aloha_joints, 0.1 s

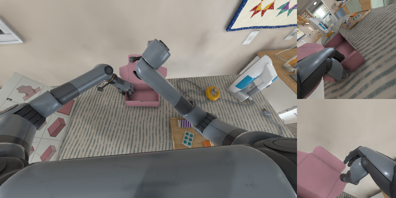R joints 27 13 -37 115 -17 -91 48, 585 -60 1178, 34 -5 -94, 93 -10 34, 35, tips 16 21 124, 26 73 125, 6 73 125, -15 73 121. L joints 41 46 -53 91 94 -64 -64, 525 109 938, 0 -1 -100, 17 99 -1, 5, tips 17 -39 122, 25 -60 124, 6 -60 124, -14 -59 121. Torso joints 813. Base. Head -5 59. Camera 115 -5 1552, 51 -4 -86, -8 -100 0
[0.715, 0.810, -0.932, 1.581, 1.644, -1.113, -1.125, 0.05, 0.017, -0.039, 0.122, 0.025, -0.060, 0.124, 0.006, -0.060, 0.124, -0.014, -0.059, 0.121, 0.479, 0.225, -0.639, 2.008, -0.297, -1.590, 0.835, 0.37, 0.016, 0.021, 0.124, 0.026, 0.073, 0.125, 0.006, 0.073, 0.125, -0.015, 0.073, 0.121, 0.813, 0.000, 0.000, 0.000, -0.079, 1.032]

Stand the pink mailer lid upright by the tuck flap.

[0.714, 0.804, -0.937, 1.571, 1.642, -1.113, -1.131, 0.00, 0.018, -0.051, 0.118, 0.025, -0.051, 0.121, 0.006, -0.059, 0.123, -0.014, -0.058, 0.120, 0.699, 0.216, -0.512, 1.771, 0.035, -1.698, 0.789, 0.37, 0.016, 0.021, 0.124, 0.026, 0.073, 0.125, 0.006, 0.073, 0.124, -0.015, 0.073, 0.121, 0.813, 0.000, 0.000, 0.000, -0.077, 1.031]
